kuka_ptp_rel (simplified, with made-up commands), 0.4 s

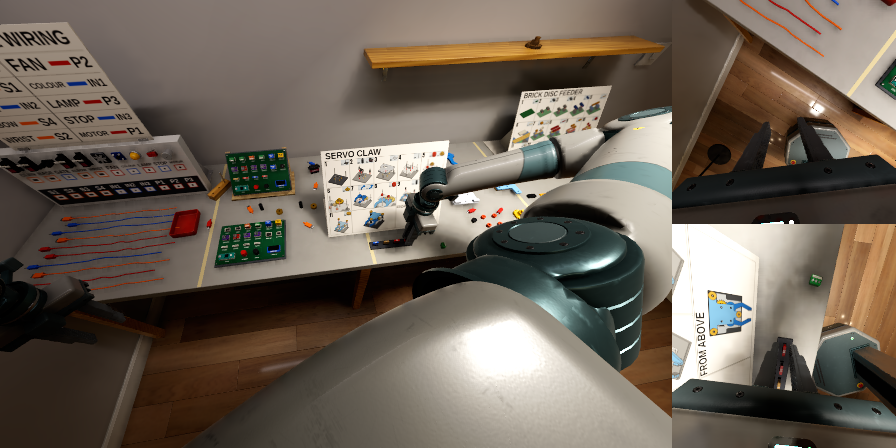R joints 49 88 -88 127 64 -60 -18, 329 -482 28, 0 1 -100, -90 44 1, 20. L joints 98 61 -119 118 -97 69 73, 505 354 127, 0 0 -100, 27 -96 0, 50. Torso joints 780. Base. Head -33 54. Camera 116 -41 696, 49 -32 -81, -55 -84 0

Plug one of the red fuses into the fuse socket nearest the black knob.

R: PTP_REL {A1 -0.14, A2 0.03, A3 -0.04, A4 0.24, A5 -0.73, A6 0.09, A7 0.54}
R: GRIP(0.0)
